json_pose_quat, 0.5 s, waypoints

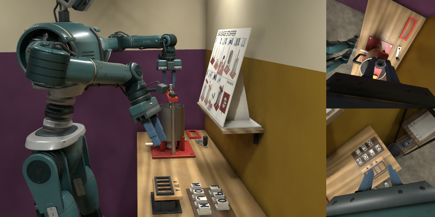R 392 -266 1025, 41 -10 -91, -23 -97 0, 40. L 369 406 1093, 0 0 -100, 95 30 0, 27. Base. Camera 504 -1284 1326, -10 98 -20, 100 9 -1
{"right": {"position": [0.392, -0.266, 1.025], "rotation": [0.024, 0.970, -0.114, 0.215], "gripper": 0.040}, "left": {"position": [0.369, 0.406, 1.093], "rotation": [0.001, 0.590, 0.807, 0.000], "gripper": 0.027}, "base": [0.000, 0.000, 0.000]}

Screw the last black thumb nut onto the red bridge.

{"right": {"position": [0.392, -0.266, 1.026]}, "left": {"position": [0.370, 0.406, 1.087], "rotation": [0.002, 0.591, 0.807, -0.002], "gripper": 0.000}}
